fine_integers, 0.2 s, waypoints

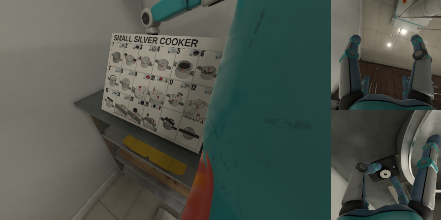R 494 -599 97, 0 0 -100, -39 92 0, 32, tips 0 -23 123, 95 0 110, 0 23 123, -90 0 114. L 300 298 167, 0 0 -100, -50 -87 0, 126, tips 0 73 123, 73 0 123, 0 -73 123, -73 0 123. Base. Head -60 38. Camera 119 -75 292, 39 -68 -62, -87 -50 0
49410,-59880,9654,6177,-30777,68,3173,0,-2256,12289,9468,0,10997,0,2257,12301,-8977,0,11400,29981,29757,16740,-30326,8112,7,12610,0,7271,12312,7278,0,12309,0,-7279,12308,-7277,0,12310,0,0,0,-10463,6624

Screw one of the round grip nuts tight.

49450,-59849,9616,6078,-30799,76,2652,0,-1856,12289,9592,0,10908,0,1757,12301,-9677,0,10800,29964,29739,16795,-30327,8113,10,12610,0,7274,12311,7281,0,12308,0,-7281,12308,-7279,0,12308,50,1,3,-10435,6627
